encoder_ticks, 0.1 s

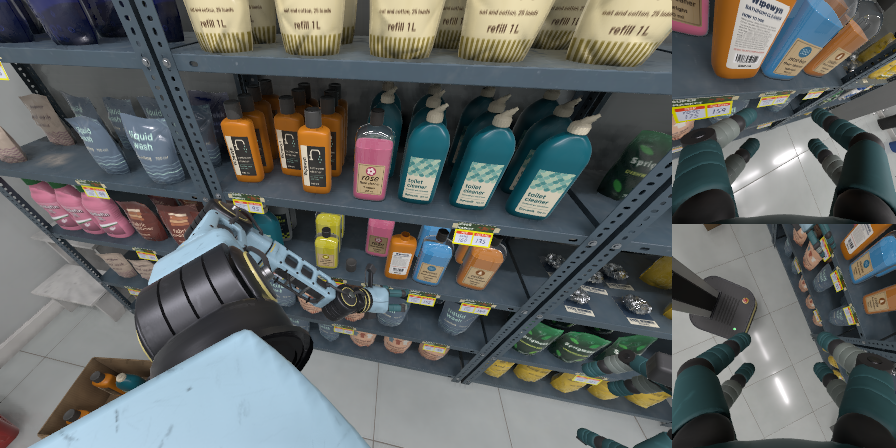R joints 60 33 -48 114 -97 101 -132, 415 -51 1108, -1 37 -93, 92 36 13, 65, tips 19 -41 131, 19 41 131, -19 41 131, -19 -41 131. L joints 12 70 -65 109 -36 -36 -123, 463 311 835, 83 -6 -55, 28 -81 52, 54, tips 19 35 131, 19 -35 131, -19 -35 131, -19 35 131. Torso joints 780. Camera 100 71 1486, 41 61 -68, 83 -56 0
2728,2426,1502,3348,949,3193,542,65,19,-41,131,19,41,131,-19,41,131,-19,-41,131,2186,2839,1306,3284,1634,1637,643,54,19,35,131,19,-35,131,-19,-35,131,-19,35,131,780

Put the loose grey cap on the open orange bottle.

2777,2423,1403,3327,922,3204,507,66,19,-41,131,19,41,131,-19,41,131,-19,-42,131,2161,2652,1288,3136,1625,1366,568,54,19,35,131,19,-35,131,-19,-35,131,-19,35,131,779
